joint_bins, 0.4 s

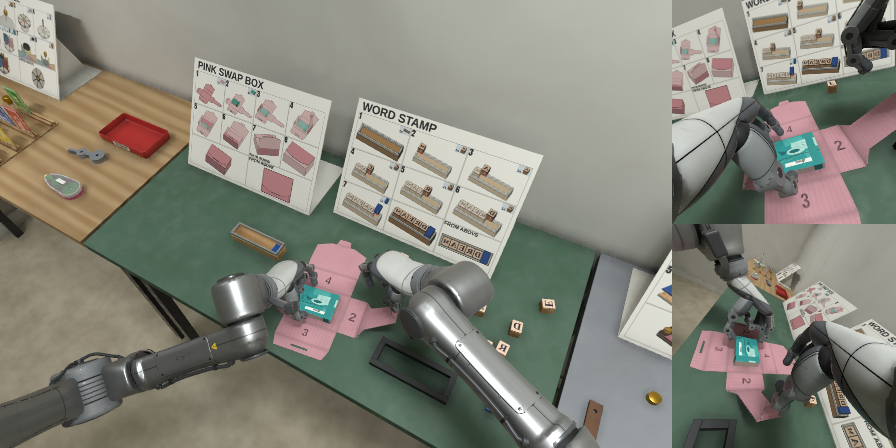R joints 47 58 -53 110 80 -42 -6, 639 -146 126, 4 22 -98, 49 85 21, 14, tips 16 29 123, 18 73 124, 7 47 80, -11 43 71. L joints 28 14 -45 107 1 -81 72, 617 1 52, 8 -31 -95, -99 -15 -4, 41, tips 13 -12 130, 16 -91 132, 7 -47 80, -11 -43 72. Torso joints 702. Base. Camera 220 -265 918, 55 26 -79, 36 -93 -6

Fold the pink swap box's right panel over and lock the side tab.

124 132 130 124 133 130 125 34 128 128 128 128 128 128 128 128 128 128 128 128 110 121 122 135 69 112 164 73 128 125 125 128 134 123 128 128 128 128 128 128 127 128 128 128
